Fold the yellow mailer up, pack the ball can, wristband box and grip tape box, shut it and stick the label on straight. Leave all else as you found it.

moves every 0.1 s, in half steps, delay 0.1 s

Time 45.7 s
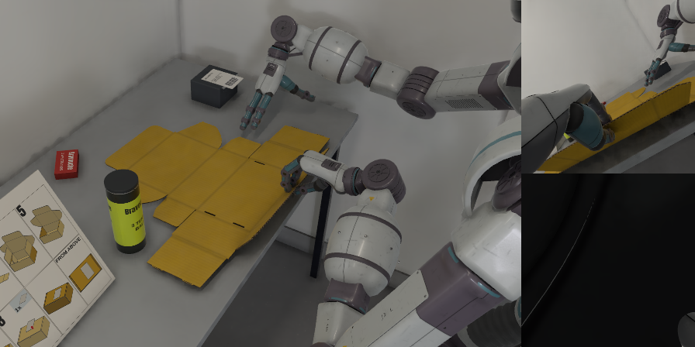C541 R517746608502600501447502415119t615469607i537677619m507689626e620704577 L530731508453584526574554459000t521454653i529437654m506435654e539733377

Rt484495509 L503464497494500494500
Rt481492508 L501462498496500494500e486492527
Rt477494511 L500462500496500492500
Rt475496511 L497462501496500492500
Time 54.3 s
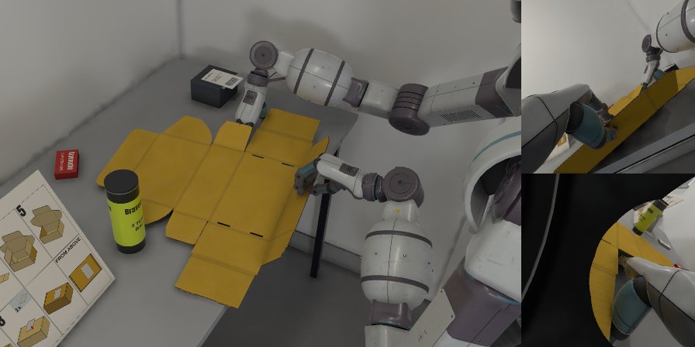C541 R503753582505600507450509414119t525464641i537678619m506690626e613712567 L536730503443578526571563467000t527452653i534440654m506439652e569748374

Rt497497499 L505544498505502510500t498481493i497516493m500503499
Rt498498499 L503542497503500510500
Rt503499500 L503526499502500505500
Rt501500500
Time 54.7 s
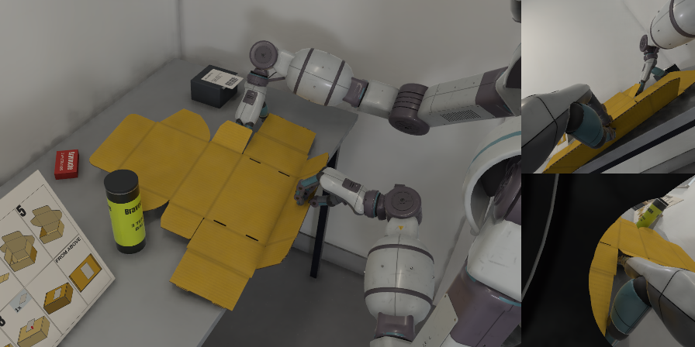C541 R503753582505600507450509414119t525464642i537677619m506690626e613712567 L537739503437572528566569469000t524452653i531440654m506438652e571747368

Rt504501500
Rt501501500 Lt498480492i497514493
Rt504499499 Lt498485494i498510495
Rt508497499 Lt499495499i499503499m500501500
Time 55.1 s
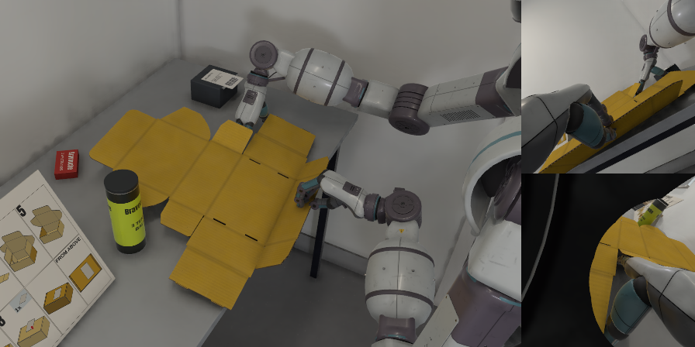C541 R503753582505600507450509414119t529464641i537677619m506690626e613712567 L537740503437572529565570470000t524452653i532441654m506438652e572747367

Rt509496498 Lt501500500i500499500m500499500
Rt501499499 Lt501500500
Rt493499499 Lt500500499i500499500m500499500
Rt493501500 Li500499500m500498500
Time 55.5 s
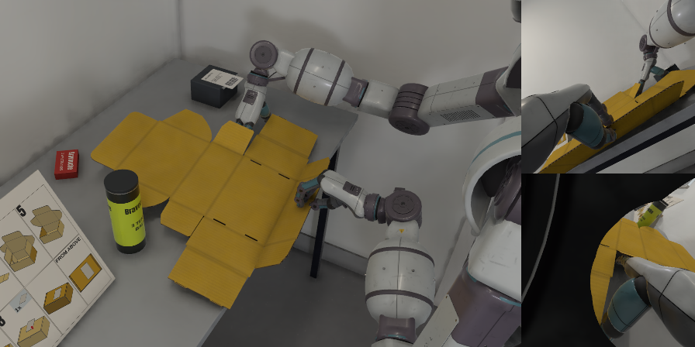C541 R503753582505600507450509414119t536462641i537677619m506690626e613712567 L537740503437572529565569470000t524455654i532439654m506437652e572747367

Rt503499499 Lt500502499i500497500m500496500
Rt508497498 Lt499506500i501487502m500492501
Rt509497498 Lt498511500i500481501m500488502
Lt498512500i497479498m500487501
